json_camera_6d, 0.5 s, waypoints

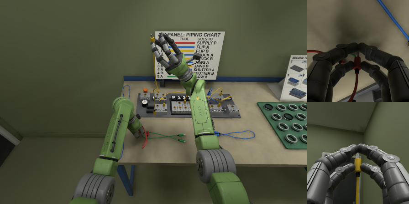R 19 -211 516, -64 -61 -47, 23 -73 64, 0, tips 18 -6 147, 18 6 148, -18 11 147, -18 -12 146. L -87 167 823, 16 58 80, -65 -55 53, 0, tips 18 6 146, 18 -6 146, -18 -12 147, -18 11 147. Base. Head 0 46. Camera 743, 0 -70 -72
{"right": {"position": [0.019, -0.211, 0.516], "rotation": [0.736, -0.300, -0.607, 0.228, -0.735, 0.639], "gripper": 0.000, "thumb": [0.018, -0.006, 0.147], "index": [0.018, 0.006, 0.148], "middle": [-0.018, 0.011, 0.147], "ring": [-0.018, -0.012, 0.146]}, "left": {"position": [-0.087, 0.167, 0.823], "rotation": [-0.748, 0.598, -0.288, -0.645, -0.552, 0.528], "gripper": 0.000, "thumb": [0.018, 0.006, 0.146], "index": [0.018, -0.006, 0.146], "middle": [-0.018, -0.012, 0.147], "ring": [-0.018, 0.011, 0.147]}, "base": [0.000, 0.000, 0.000], "head": [0.000, 0.798]}

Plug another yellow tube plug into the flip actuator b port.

{"right": {"position": [0.020, -0.211, 0.516], "rotation": [0.733, -0.299, -0.611, 0.228, -0.739, 0.634], "gripper": 0.000, "thumb": [0.018, 0.001, 0.145], "index": [0.018, -0.006, 0.143], "middle": [-0.018, 0.003, 0.144], "ring": [-0.018, -0.005, 0.144]}, "left": {"position": [-0.087, 0.168, 0.822], "rotation": [-0.747, 0.598, -0.288, -0.646, -0.552, 0.528], "gripper": 0.000, "thumb": [0.018, 0.002, 0.144], "index": [0.018, 0.000, 0.143], "middle": [-0.018, -0.002, 0.143], "ring": [-0.018, 0.001, 0.143]}, "base": [0.000, 0.000, 0.000], "head": [0.000, 0.799]}
